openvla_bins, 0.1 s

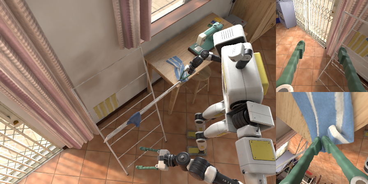R 432 -131 1952, -44 60 67, 90 32 31, 2. L 16 373 1110, -88 8 47, 19 -84 51, 90. Camera 2408, -4 -52 -85

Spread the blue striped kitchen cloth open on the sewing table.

128 128 128 128 128 128 40 128 128 128 128 128 128 183
